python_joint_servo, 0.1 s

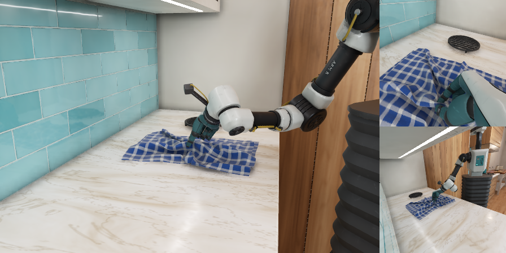R joints -3 29 103 -18 -103 135, 350 -520 46, 39 -30 -87, -61 -79 0, 0, tips 15 39 123, 17 53 124, 7 45 63, -10 43 56, -22 41 51. Torso joints 459. Camera 825 321 376, -47 -84 -27, -87 49 0
arm.servo_j([-0.048, 0.507, 1.793, -0.307, -1.806, 2.354])
arm.gripper.move(0.000)
arm.move_thumb(0.015, 0.039, 0.123)
arm.move_index(0.017, 0.053, 0.124)
arm.move_middle(0.007, 0.045, 0.063)
arm.move_ring(-0.010, 0.043, 0.056)
arm.move_little(-0.022, 0.041, 0.051)
torso.move(0.459)

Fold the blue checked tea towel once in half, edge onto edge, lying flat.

arm.servo_j([-0.024, 0.489, 1.806, -0.345, -1.829, 2.329])
arm.move_thumb(0.017, 0.056, 0.117)
arm.move_index(0.019, 0.037, 0.117)
arm.move_middle(0.007, 0.044, 0.064)
arm.move_little(-0.021, 0.041, 0.052)
